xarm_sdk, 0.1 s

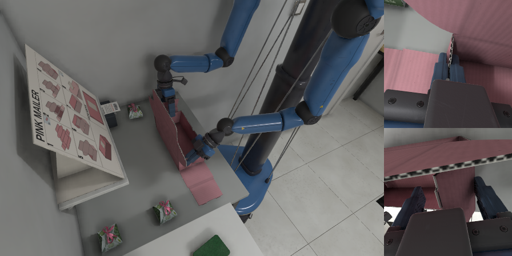R 465 -148 115, 0 25 -97, 1 -97 -25, 80. L 492 111 56, 76 1 -65, 1 -100 0, 7. Base. Camera 772 573 875, -35 -56 -75, -89 45 8
right.set_servo_cartesian([464.6, -148.3, 115.2, -165.3, -0.1, 0.8])
right.set_gripper_position(726)
left.set_servo_cartesian([492.2, 111.5, 55.7, 179.9, -49.3, 0.6])
left.set_gripper_position(60)
base.move(0.0, 0.0, 0.0)

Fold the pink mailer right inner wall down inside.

right.set_servo_cartesian([464.9, -121.9, 116.0, -167.4, -0.1, 0.8])
right.set_gripper_position(763)
left.set_servo_cartesian([491.5, 111.3, 51.1, 180.4, -48.8, -0.1])
left.set_gripper_position(2)
